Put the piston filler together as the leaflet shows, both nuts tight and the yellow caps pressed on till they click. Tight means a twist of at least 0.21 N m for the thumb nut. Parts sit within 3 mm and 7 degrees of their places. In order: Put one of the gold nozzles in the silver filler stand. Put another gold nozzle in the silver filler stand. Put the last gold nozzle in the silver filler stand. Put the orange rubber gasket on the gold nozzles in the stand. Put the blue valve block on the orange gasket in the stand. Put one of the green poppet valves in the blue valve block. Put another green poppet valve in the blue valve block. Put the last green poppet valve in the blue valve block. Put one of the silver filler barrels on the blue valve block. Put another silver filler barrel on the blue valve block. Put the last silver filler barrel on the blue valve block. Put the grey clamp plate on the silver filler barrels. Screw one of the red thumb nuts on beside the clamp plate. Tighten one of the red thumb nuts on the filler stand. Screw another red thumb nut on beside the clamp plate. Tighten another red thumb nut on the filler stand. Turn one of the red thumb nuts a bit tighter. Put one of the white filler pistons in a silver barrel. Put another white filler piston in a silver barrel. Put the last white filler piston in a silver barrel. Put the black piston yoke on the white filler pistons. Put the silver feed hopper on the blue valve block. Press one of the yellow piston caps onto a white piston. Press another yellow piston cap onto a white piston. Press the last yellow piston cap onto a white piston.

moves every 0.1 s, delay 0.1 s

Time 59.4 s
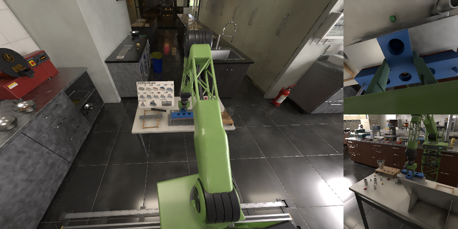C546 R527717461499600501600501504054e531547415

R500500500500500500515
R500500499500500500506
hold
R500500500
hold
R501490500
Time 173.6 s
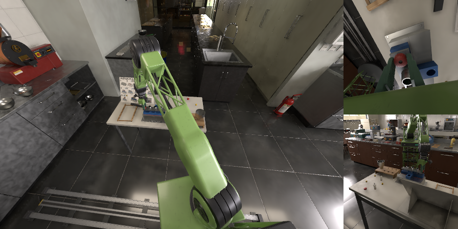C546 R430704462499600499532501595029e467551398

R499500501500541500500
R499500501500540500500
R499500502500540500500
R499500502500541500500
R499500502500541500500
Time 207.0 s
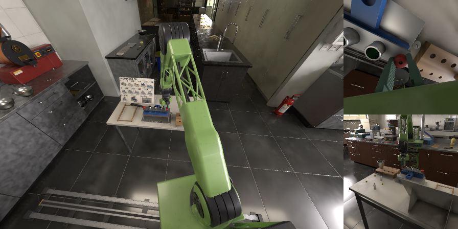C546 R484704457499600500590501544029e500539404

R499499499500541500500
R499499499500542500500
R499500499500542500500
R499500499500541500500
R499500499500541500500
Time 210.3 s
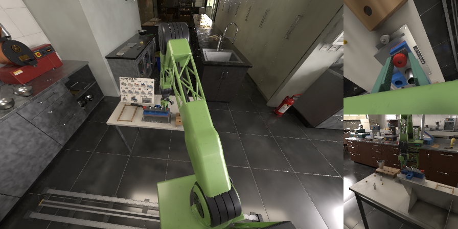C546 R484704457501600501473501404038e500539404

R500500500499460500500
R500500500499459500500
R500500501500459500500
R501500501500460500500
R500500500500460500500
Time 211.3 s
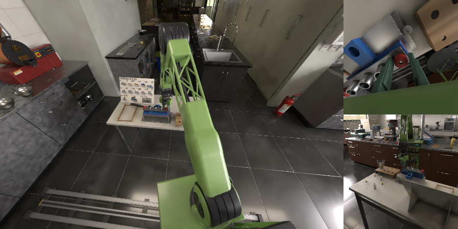C546 R484704457500600501596501471038e500539404

R499500500500459500500
R499500500500459500500
R500500500500460500500
R500500500500460500500
R500500500500459500500
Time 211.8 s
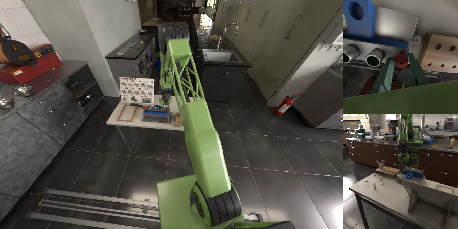C546 R484704457499600500589501546038e500539404

R500500500500459500500
R501500500500460500500
R501500499500460500500
R500500499500459500500
R499500500500459500500
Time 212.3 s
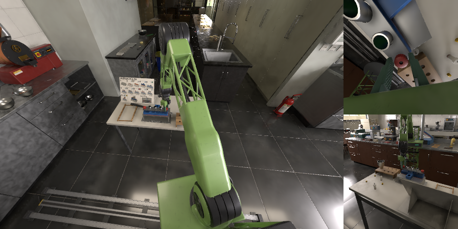C546 R484704457499600500532501595038e500539404

R500500500500459500500
R500500500500460500500
R500500500500460500500
R500500500500459500500
R501500500500459500500
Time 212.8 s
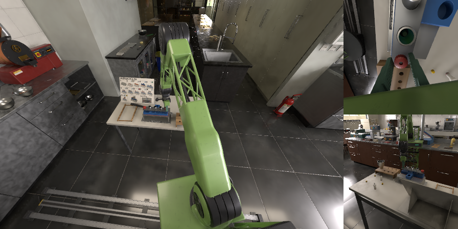C546 R484704457500600499457501590038e500539404

R501500500500460500500
R500500500500460500500
R500500500500459500500
R500500500501459500500
R500500500501459500500
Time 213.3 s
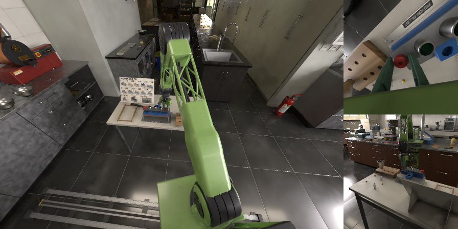C546 R484704457500600499406501534038e500539404

R500499500500460500500
R500499500500472500500
R500500500500488500500
hold
hold
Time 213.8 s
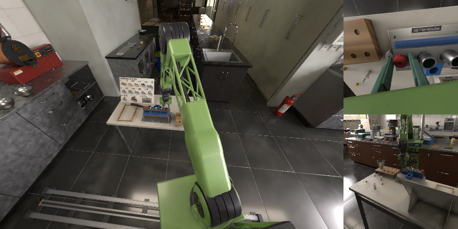C546 R484704457501600500400501493038e500539404

R500500500500518500479
R500500500500535500500
R500500500500541500500
R499500500500540500500
R499500500500540500500
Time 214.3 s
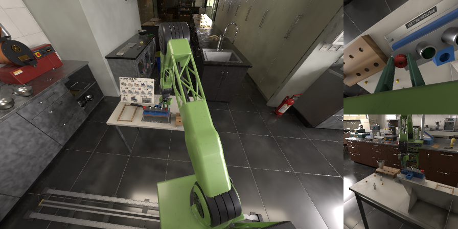C546 R484704457500600499412501548029e500539404

R499500500500540500500
R499500500500539500500
R499500500500539500500
R499500500500540500500
R499500500500541500500
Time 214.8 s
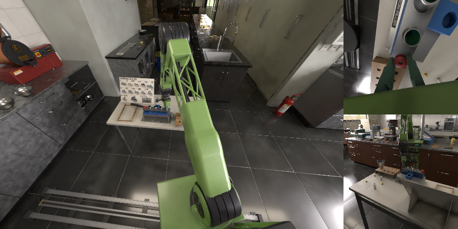C546 R484704457500600499469501595029e500539404

R499500500500541500500
R499500500500541500500
R500500500500541500500
R500500500500541500500
R500500500500541500500
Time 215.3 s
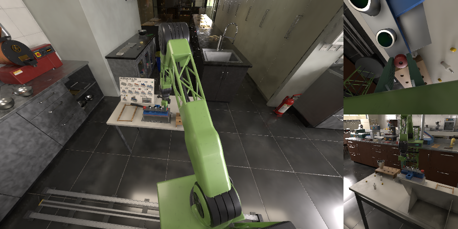C546 R484704457499600500544501590029e500539404

R500500500500541500500
R500500499500541500500
R500500499500541500500
R499500499500541500500
R499500499500541500500
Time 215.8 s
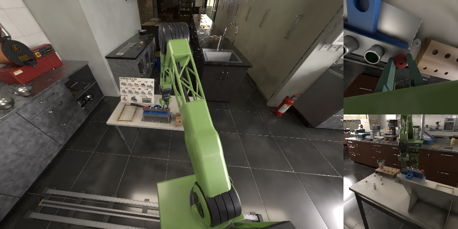C546 R484704457499600500595501532029e500539404

R499500500500541500500
R499500500500541500500
R499500500500541500500
R499500500500542500500
R499500500500542500500
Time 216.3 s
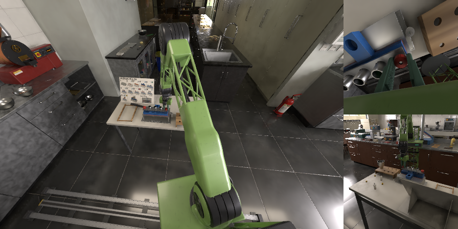C546 R484704457500600501590501456029e500539404

R499500500500541500500
R498500500500541500500
R498500500500541500500
R498500500500541500500
R498500500500541500500
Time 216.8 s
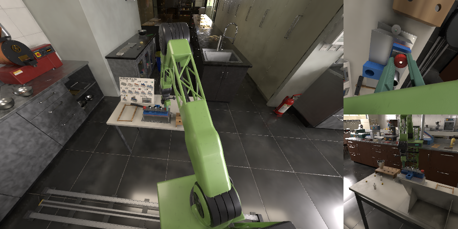C546 R484704457500600501533501406029e500539404

R498500500500541500500
R498500500500541500500
R498500500500541500500
R498501500500541500500
R498501500500541500500
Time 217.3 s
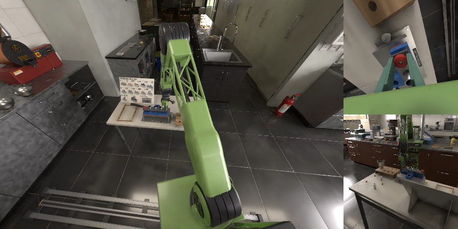C546 R484704457501600500457501410029e500539404

R498501500500541500500
R498501501500541500500
R498501501500535500500
R498501501500519500500
hold
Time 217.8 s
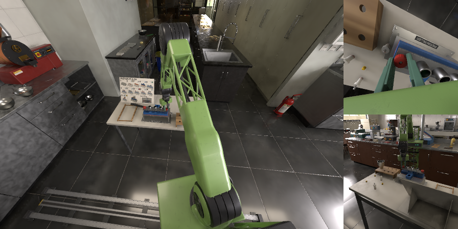C546 R484704457501600500412501452029e500539404

hold
R500500500500500500500
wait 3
R499500500500497500514
R499500500500483500508
R499500500500469500500
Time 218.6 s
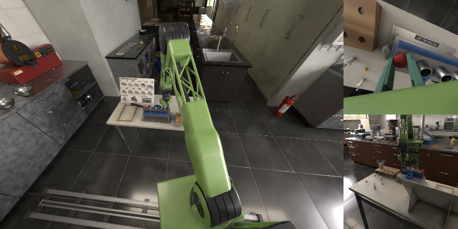C546 R484704457501600500414501449036e500539404

R499500501500462500500
R500500500500460500500
R501500500500460500500
R501500500500459500500
R500500500500459500500
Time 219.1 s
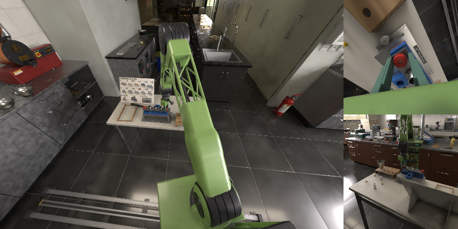C546 R484704457501600501470501405037e500539404

R500500500500459500500
R500500500500459500500
R500501500500459500500
R500501500500459500500
R500500500500459500500
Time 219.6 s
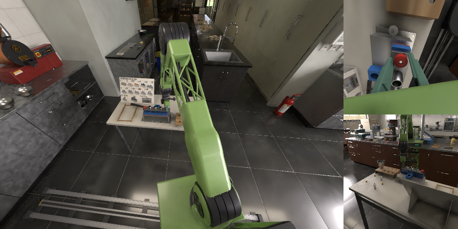C546 R484704457500600501546501411037e500539404

R500500500500459500500
R499500499500459500500
R499500499500459500500
R500500500500459500500
R500500501500460500500
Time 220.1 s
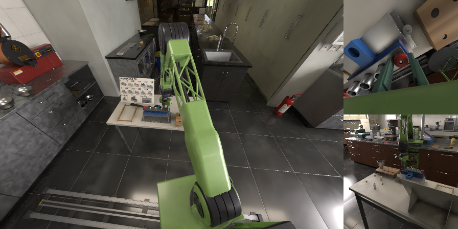C546 R484704457499600501595501469037e500539404

R500500501500460500500
R500500500500459500500
R500500500500459500500
R500500500500459500500
R500500500500459500500
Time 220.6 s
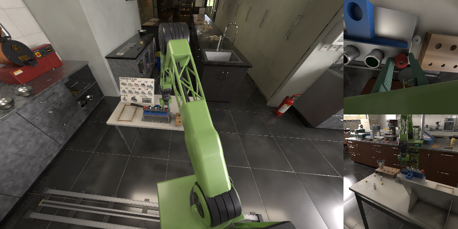C546 R484704457499600500590501544037e500539404

R501500500500459500500
R501500500500459500500
R500500500500459500500
R500500500500459500500
R500500500500459500500
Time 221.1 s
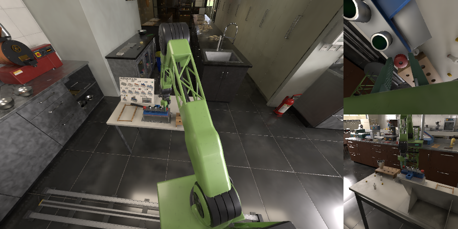C546 R484704457499600499533501595037e500539404

R500500500500459500500
R500500500500459500500
R500500500500459500500
R500500500501459500500
R500500500501459500500
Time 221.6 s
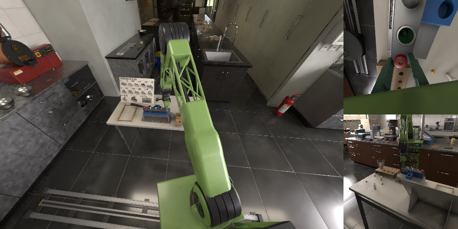C546 R484704457500600499457501590037e500539404

R500500500500459500500
R500500500500459500500
R500500500500459500500
R500500499500459500500
R500500500500460500500
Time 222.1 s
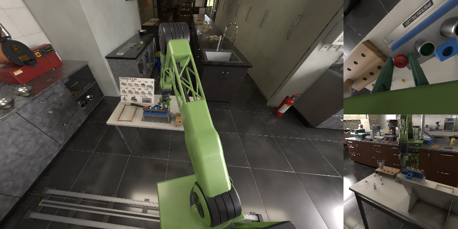C546 R484704457500600499406501533037e500539404

R500500500500466500500
R500500500500481500500
hold
hold
R500500500500518500479
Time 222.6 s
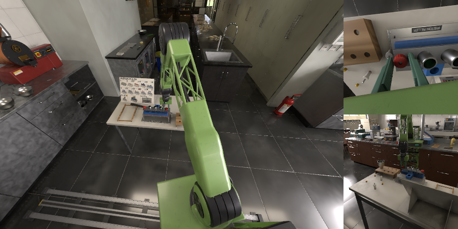C546 R484704457501600500400501494037e500539404

R500499500500535500500
R500499500500541500500
R500500500500541500500
R500500500500541500500
R500500500500540500500
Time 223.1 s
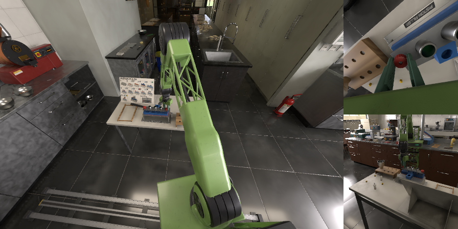C546 R484704457500600499417501556029e500539404

R500500500500540500500
R500500500500540500500
R500500500500540500500
R500500500500541500500
R500500500500541500500
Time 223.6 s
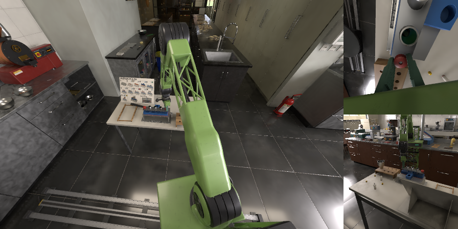C546 R484704457500600499478500598028e500539404

R500500500500541500500
R500500500500541500500
R500500499500541500500
R499500499500541500500
R499500499500541500500
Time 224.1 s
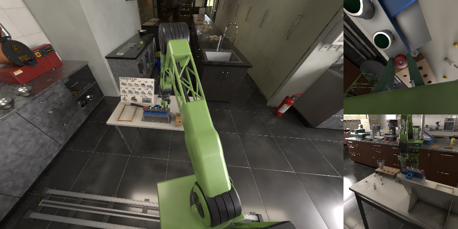C546 R484705457499600500553500585028e500539404

R500500500500541500500
R500500500500541500500
R499500500500541500500
R499499500500541500500
R499499500500541500500
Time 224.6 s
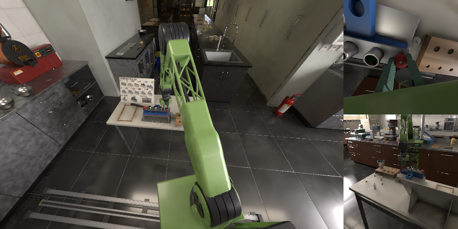C546 R484705457500600500597500523028e500539404

R499499500500541500500
R499499500500541500500
R499499500500541500500
R499500500500541500500
R499500500500541500500
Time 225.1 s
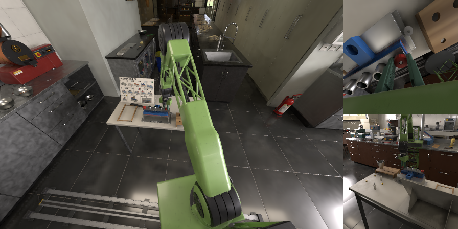C546 R484705457500600501585500448028e500539404

R499500500500541500500
R499500500500541500500
R499500500500541500500
R498499500500541500500
R498500500500541500500
